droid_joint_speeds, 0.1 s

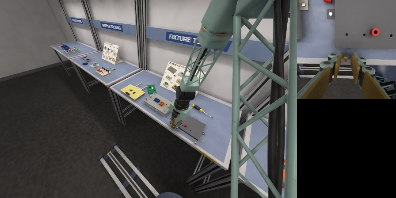R joints -26 36 132 0 12 48, 532 248 896, 0 0 -100, -38 -93 0, 27. Torso joints 155. Camera 54 246 1590, 66 32 -68, 43 -90 0

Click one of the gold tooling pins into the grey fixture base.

[-0.01, 0.00, 0.00, -0.01, 0.00, 0.02, 1.00, 0.000]
